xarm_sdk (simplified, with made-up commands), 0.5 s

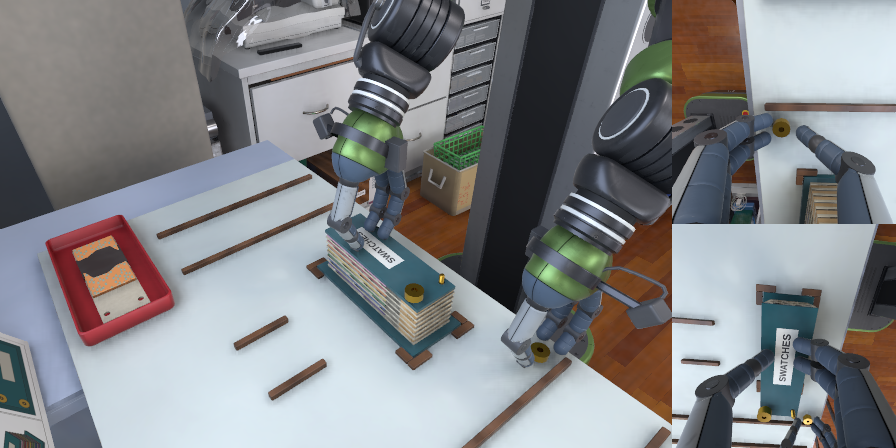R 462 117 98, 0 0 -100, -98 -18 0, 20, tips 0 -19 146, 12 18 147, -12 17 146. L 392 325 36, -2 0 -100, 100 -8 -2, 26, tips 0 22 146, 12 -21 147, -12 -21 147. Base. Camera 749 465 446, -46 -66 -60, -81 59 -3
right.set_servo_cartesian([462.0, 117.3, 98.0, -179.8, 0.0, -79.7])
right.set_gripper_position(135)
right.move_thumb(0.0, -19.4, 145.6)
right.move_index(11.5, 18.2, 146.9)
right.move_middle(-11.5, 17.3, 146.2)
left.set_servo_cartesian([391.6, 324.8, 36.4, -178.9, 0.3, 85.2])
left.set_gripper_position(174)
left.move_thumb(0.0, 21.9, 145.7)
left.move_index(11.5, -20.8, 146.6)
left.move_middle(-11.5, -21.1, 147.0)
base.move(0.0, 0.0, 0.0)

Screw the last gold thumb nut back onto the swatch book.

right.set_servo_cartesian([462.0, 117.2, 98.0, -179.8, 0.0, -79.7])
right.move_thumb(0.0, -18.8, 145.9)
right.move_index(11.5, 18.5, 146.2)
right.move_middle(-11.5, 17.4, 146.5)
left.set_servo_cartesian([392.0, 324.2, 52.5, -178.7, -0.1, 85.2])
left.set_gripper_position(173)
left.move_thumb(0.0, 21.7, 145.7)
left.move_index(11.5, -21.4, 146.5)
left.move_middle(-11.5, -21.3, 146.9)
base.move(-0.1, 0.0, 0.0)
